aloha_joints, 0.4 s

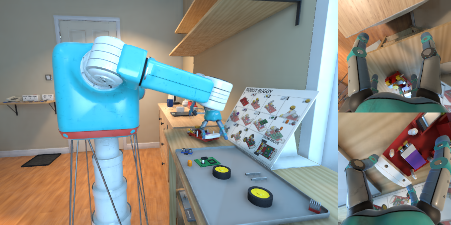R joints 74 16 -66 71 71 -90 55, 492 -21 851, 0 -1 -100, 98 18 0, 85, tips 0 -50 123, 92 0 111, 0 48 123, -93 0 111. L joints 76 49 -70 77 -93 87 58, 551 258 913, 0 0 -100, 96 27 0, 126, tips 0 73 123, 72 0 123, 0 -73 123, -72 0 123. Torso joints 432. Base. Camera 63 -761 1111, 27 95 -17, 96 -27 -1
[1.330, 0.860, -1.215, 1.342, -1.616, 1.517, 1.017, 1.00, 0.000, 0.073, 0.123, 0.072, 0.000, 0.123, 0.000, -0.073, 0.123, -0.072, 0.000, 0.123, 1.290, 0.285, -1.150, 1.231, 1.247, -1.577, 0.962, 0.67, 0.000, -0.050, 0.123, 0.092, 0.000, 0.111, 0.000, 0.048, 0.123, -0.093, 0.000, 0.111, 0.432, 0.000, 0.000, 0.000]

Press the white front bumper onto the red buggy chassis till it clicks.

[1.330, 0.860, -1.215, 1.342, -1.616, 1.517, 1.017, 1.00, 0.000, 0.073, 0.123, 0.072, 0.000, 0.123, 0.000, -0.073, 0.123, -0.073, 0.000, 0.123, 1.284, 0.282, -1.154, 1.227, 1.241, -1.570, 0.960, 0.56, 0.000, -0.017, 0.115, 0.092, 0.000, 0.111, 0.000, 0.003, 0.107, -0.092, 0.000, 0.111, 0.432, 0.000, 0.000, 0.000]
